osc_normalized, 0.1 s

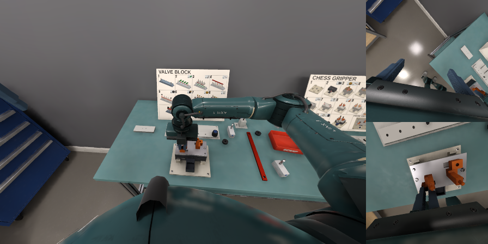R 395 -63 960, 0 0 -100, -24 -97 0, 9. L 403 400 1210, 24 8 -97, 34 -94 0, 110. Base. Head -10 45. Camera 109 -14 1396, 70 -12 -71, -17 -98 0

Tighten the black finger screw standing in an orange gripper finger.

[0.004, 0.007, -0.001, -0.002, 0.000, -0.343, 1.00, 0.000, 0.000, 0.000, 0.000, 0.000, 0.000, -1.00, 0.000, 0.000, 0.000, 0.000, 0.000]
